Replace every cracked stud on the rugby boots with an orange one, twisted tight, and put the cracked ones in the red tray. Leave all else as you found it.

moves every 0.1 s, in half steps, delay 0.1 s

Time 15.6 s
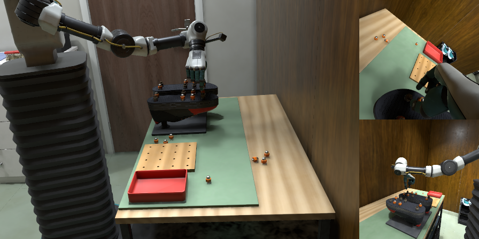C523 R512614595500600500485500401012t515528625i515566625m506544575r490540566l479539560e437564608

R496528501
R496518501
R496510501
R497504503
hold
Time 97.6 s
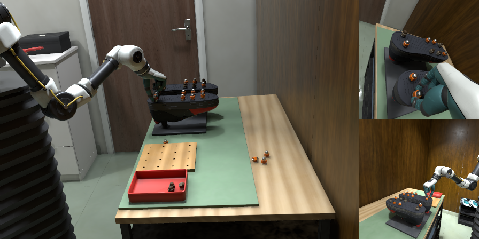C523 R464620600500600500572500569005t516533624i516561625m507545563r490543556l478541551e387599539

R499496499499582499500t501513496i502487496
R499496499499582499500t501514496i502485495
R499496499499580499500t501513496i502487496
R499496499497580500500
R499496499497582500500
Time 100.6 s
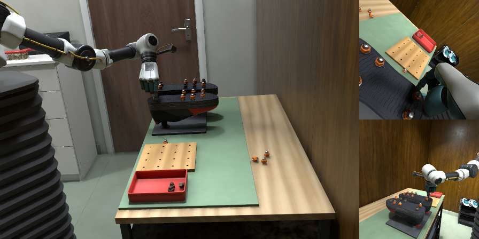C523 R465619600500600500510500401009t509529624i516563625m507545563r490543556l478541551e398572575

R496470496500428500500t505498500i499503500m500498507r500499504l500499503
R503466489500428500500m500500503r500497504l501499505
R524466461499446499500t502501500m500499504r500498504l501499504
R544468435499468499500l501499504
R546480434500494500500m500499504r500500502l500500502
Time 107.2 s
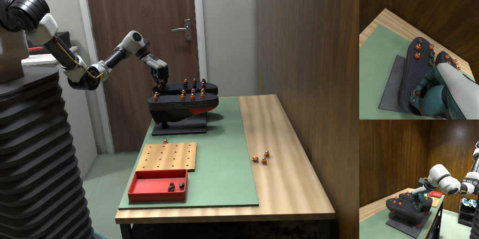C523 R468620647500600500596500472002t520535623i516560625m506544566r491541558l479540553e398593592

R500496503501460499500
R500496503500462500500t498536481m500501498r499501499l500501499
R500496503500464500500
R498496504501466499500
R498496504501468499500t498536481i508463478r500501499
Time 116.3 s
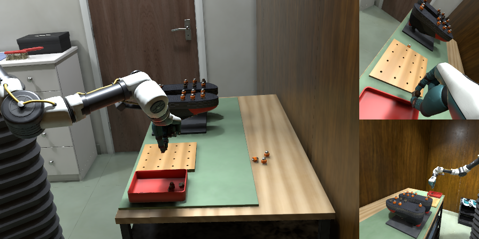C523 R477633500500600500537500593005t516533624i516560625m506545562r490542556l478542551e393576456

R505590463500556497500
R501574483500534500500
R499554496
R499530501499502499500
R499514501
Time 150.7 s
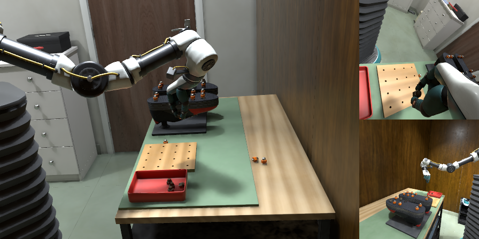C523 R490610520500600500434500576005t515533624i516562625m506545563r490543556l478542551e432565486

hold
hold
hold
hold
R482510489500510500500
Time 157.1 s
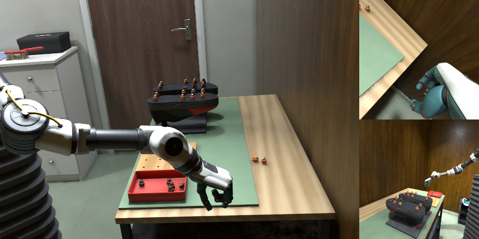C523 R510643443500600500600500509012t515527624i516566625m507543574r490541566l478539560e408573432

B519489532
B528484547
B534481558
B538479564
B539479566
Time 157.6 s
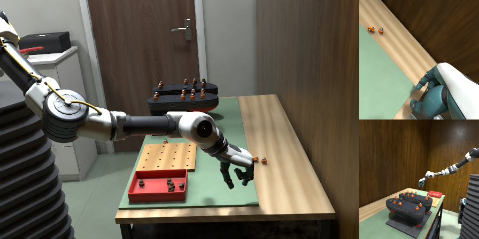C523 R531642470500600501597500523012t515527624i516566625m507543574r490541566l478539560e431574447

B536480562
B532482555
B524486543
B515491528
B506497511
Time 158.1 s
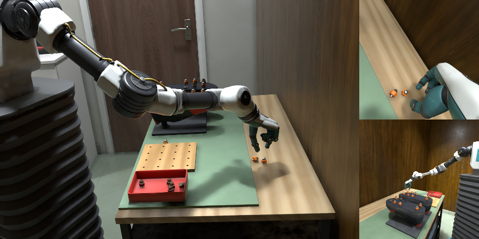C523 R557643523500600500590500544012t515527624i516566625m507543574r490541566l478539560e465573476

R492490494
hold
hold
hold
hold
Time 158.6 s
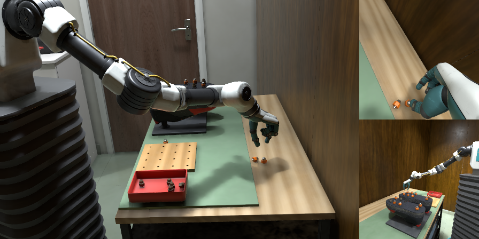C523 R556642524500600500589500545012t515527624i516566625m507543574r490541566l478539560e466573477

hold
hold
hold
hold
hold
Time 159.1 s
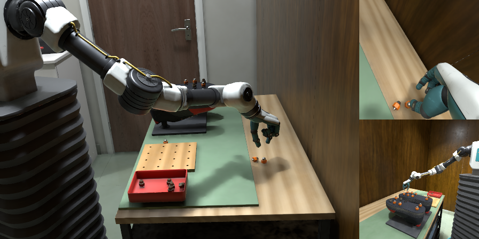C523 R557642525500600500589500545012t515527624i516566625m507543574r490541566l478539560e466573477

hold
hold
hold
R496516493500502500500
R496536484500504500500
R495548483500504500500
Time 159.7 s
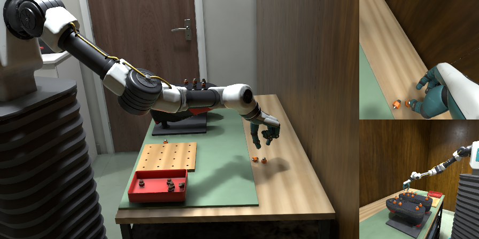C523 R557646523500600501590500544012t515527624i516566625m507543574r490541566l478539560e465575479

R498548486499504499500
R496542493
R494530497
R496518498
R497508500
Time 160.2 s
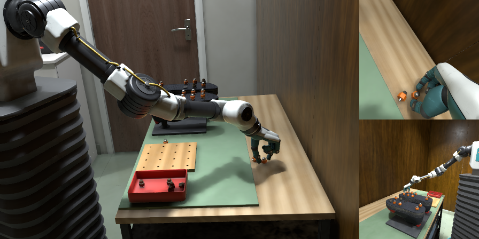C523 R557657521500600500591500542012t515527624i516566625m507543574r490541566l478539560e463579486

hold
R497496500
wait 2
Rt500505500i500496500
hold
Rt500505500i500496500
Rt500505500i500495500
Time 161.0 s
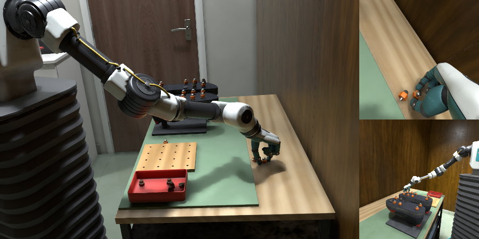C523 R557657521500600500591500542008t515530624i516564625m507543574r490541566l478539560e463580487

R496492501t500501500i500499500
R497470500500498500500t501506498i501495498r500500499l501500499
R497440500500492500500t501511496i501490496m500500497r500500497l501500497
R497404500500474500500t502515495i502486495
R491380505500454500500i502487496m500500497r500500497l501500497
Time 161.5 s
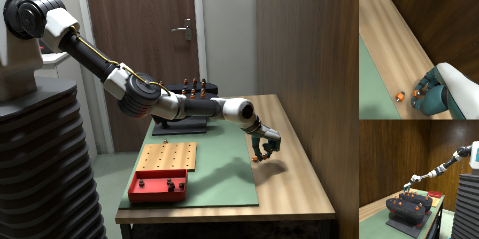C523 R557650521500600500589500546004t515533624i515561625m507543572r490541564l479539558e465573477

R481370520500440500500t501513496m500500497r500500497l501500497
R467376538501436501500m500500497
R449394563500438503500m500500497r500500497l500500498
R434414582500438503500m500500497l500500498
R422442593500438503500m500500497r500501497l500501498
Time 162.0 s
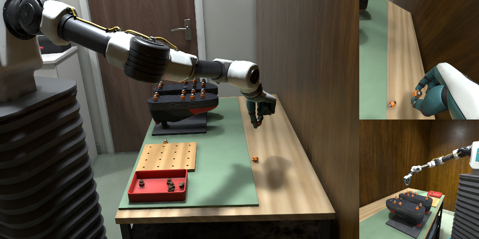C523 R550621530501600499553500585004t515533624i516561625m507544568r490540560l479539554e476544466

R418460600501438501500
R416472604501438501500m500500497r500501498l500501499
R414474605501438501500
R414476605501438501500t501511497i501490497m500501498r500501499l500501499
R416478604500438500500t501506498i501494498r500501499
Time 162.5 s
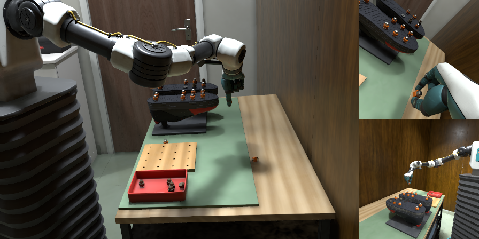C523 R529612556500600500500500600004t515533624i516561625m507544564r490541557l478541552e474562479

R416480604500438500500t501505499i501495499r500501499
R416480604500438500500m500500501r500501500
R417478602499440501500l500500501
R416480604499440501500t501506498r500500501
R416484601500440500500
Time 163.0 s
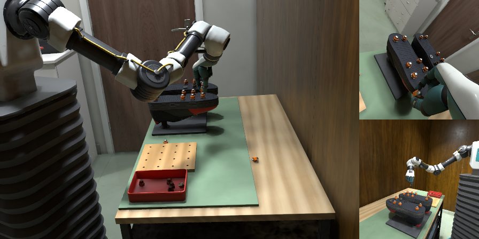C523 R510608581500600500451500587005t515533624i516562625m507544564r490543557l478541552e469575507

R419490595500442500500t501507498i501493498
R436502575499452499500t500505499i500494498
R454512550499466499500
R475512523500480500500t500507498i501493498
R490506507t501506499i501495499
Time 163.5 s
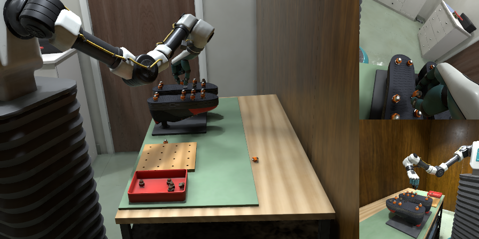C523 R492608604500600500417500556005t515532624i515561625m507544564r490542557l478541552e459575539

R497500500500498500500m499500501
hold
Rt500505498
hold
hold
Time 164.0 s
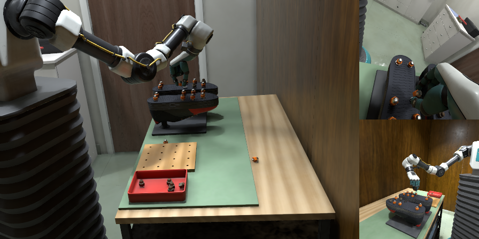C523 R491609605500600500415500553005t515533624i516562625m506544565r490542557l478541552e458574541

B503501500
B510504499
B519509498
R498500507 B528513497
B535515496
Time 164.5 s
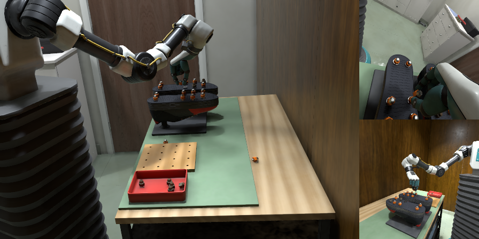C523 R492609609500600501416500554005t515533624i516562625m506544565r490542557l478541552e458574549

B538517496
B537517497
B534515497
B528512497
B519508498
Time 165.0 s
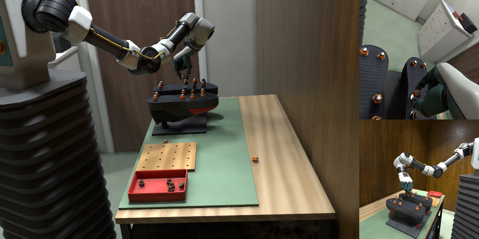C523 R496610631500600500416500555005t515533624i516562625m506544565r490542557l478541552e461575568

B509504499
hold
hold
hold
hold
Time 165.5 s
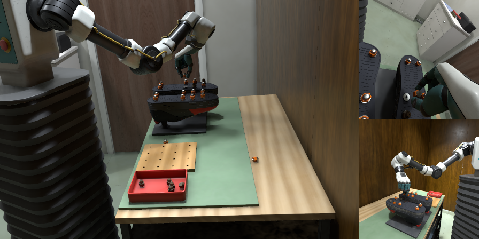C523 R496609632500600500416500555005t515533624i516562625m506544565r490542557l478541552e461575570

hold
hold
hold
hold
hold
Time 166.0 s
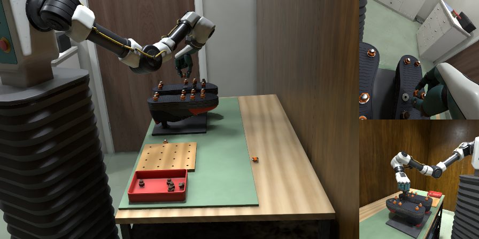C523 R496609634500600500416500555005t515533624i516562625m506544565r490542557l478541552e461574571

hold
R496496501
hold
hold
hold
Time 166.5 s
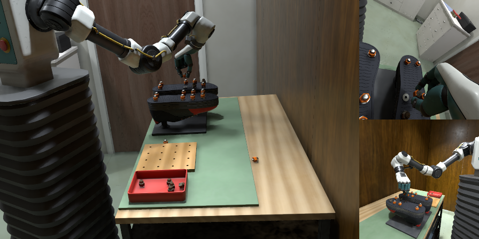C523 R496609634500600500416500555005t515533624i516562625m506544565r490542557l478541552e461574571

hold
hold
R497496497
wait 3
R496510498500490500500
R494524497500480500500t501504499i501493498
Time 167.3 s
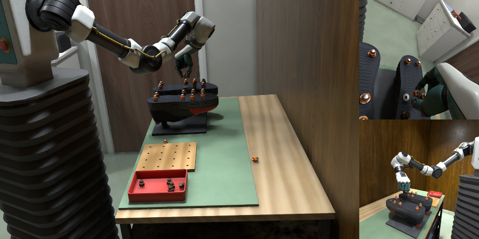C523 R496610633500600500415500553005t515533624i516562625m506544565r490542557l478541552e461574571

R493530498500478500500
R494528497501482499500
R494524497501488499500
R496520498
R496514498
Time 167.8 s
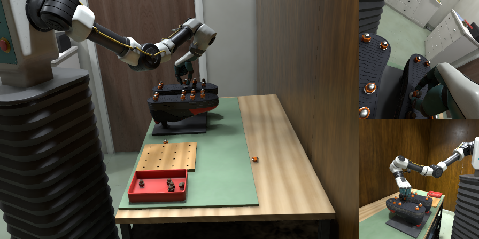C523 R495618633500600501409500541006t515532624i516561625m506544565r490542557l478541552e460573574

R499510499499500499500
R499506499
R497502500
hold
Rt500506499
Rt500508498i500493497
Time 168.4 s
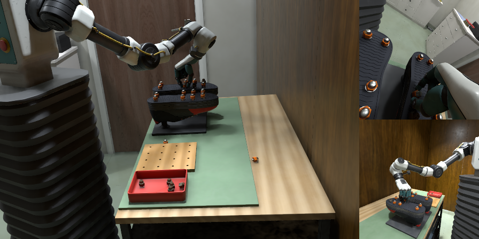C523 R495620633500600500409500540005t515532624i516561625m506544564r490542557l478541552e460573575

Rt500509498i501491497m500501499r499501499l501500499
Rt500511497i501490497
R497498500500510500500t502518494i503483494
R497498500500528500500t503528489i505473488
R497498500500548500500t503529488i505472487
R497498500501566499500
R497498500501576499500m500500499r500500499
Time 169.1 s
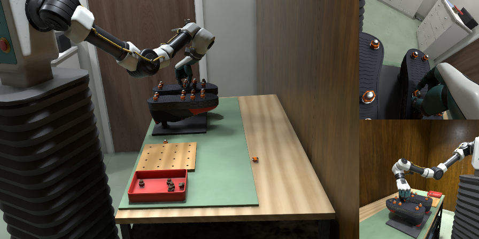C523 R495620633500600500426501567004t515533624i517560625m506545564r490543557l479541551e458580566

R497498500501580501500l500501500
R497498500501582501500
R499498501501582499500
R499498501501582499500
R499498501500582500500t506529487
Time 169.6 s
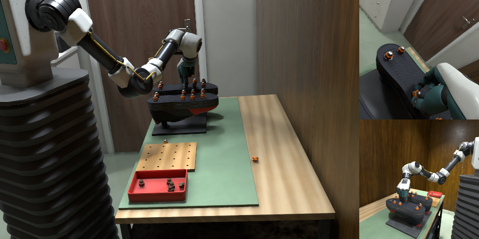C523 R495620633500600500489500599004t514533624i517560625m506545563r490543556l478542551e450592552

R499498501500582500500
R499498501500580497500
R499498501500580497500
R499498501500580500500
R500498500500580500500
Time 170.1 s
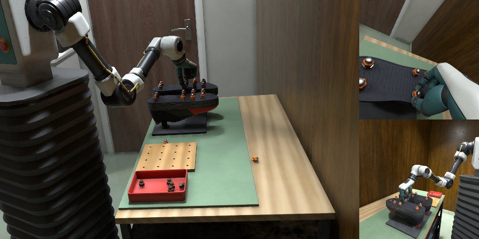C523 R495621633500600501559500581004t515533624i517560625m506545563r490543556l478542551e434599556

R500498500499580499500
R499498499499582499500
R499496499499580499500
R500496500499580499500
R500498500499580499500t504522492i502480492l500500499
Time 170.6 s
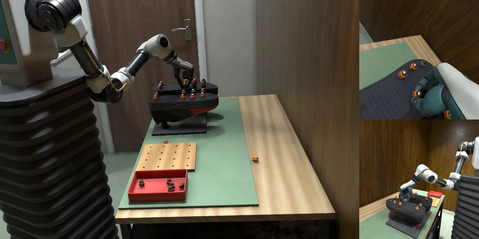C523 R495621633500600501596500528004t515533624i517560625m506545563r490543556l478542551e424598566

R499496499500582500500t504517494i501484494
R499496499500582500500t504521493i502482493
R499498499500580500500t503513496i502488496
R497496497497576500500i502489496
R497496497499570501500t506514495
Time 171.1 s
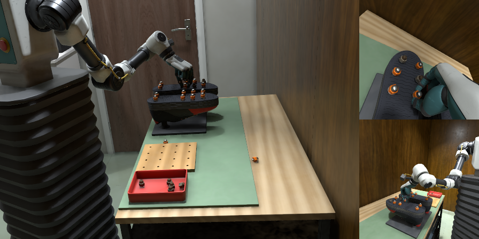C523 R496621633500600501590500456005t513532624i516560625m506545563r490543556l478542550e424590580

R497498497500566500500t506516495i501487495
R497496497500560500500t507519493i502484494
R496496496500554500500t507523492i502482493
R496496496500546500500t508525490i503480491
R494496497500540500500t509528489i504477490
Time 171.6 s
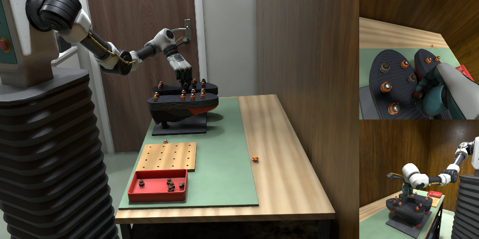C523 R496621633501600500551500414005t512532624i516559624m506545563r490543556l478542550e433577592

R496496498500532500500t510531487i505475489
R494496497501522501500t511531487
R494496497501514501500t512531486
Rt513532486
hold
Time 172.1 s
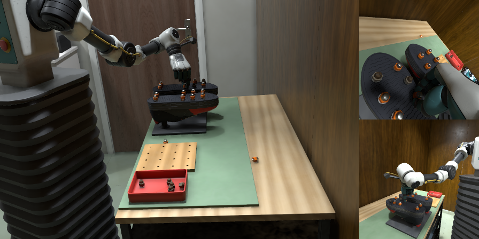C523 R496621633501600500534500406004t511532624i516558624m506545563r490543556l478542550e436572594

hold
Rt507517495i502488495
R493494498501498501500t499500500i500499500
R494484500501486501500t500498500i500502500
R496470498500472500500t500496500i499504500
R506452497500452500500i500503500
R519444494500442500500t501496500m500500502r500499501l500499501
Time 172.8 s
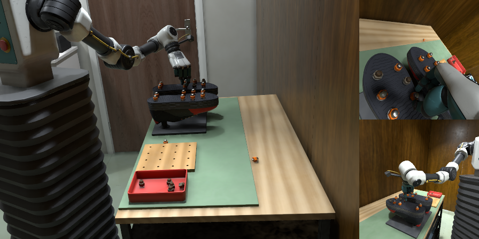C523 R496617633500600500547500412009t510529624i516561625m506545563r490543556l478542550e435574593

R537454490500458500500t503498500i500502500m500501504r500499502l501497503
R547474487500482500500t504499500i499503500m500499506r500498506l501499504
R537488490t503501500m500497506r500499504l501499506
R517496495t502501500m500499506l501499505
Rm500500505r500498503l500500503
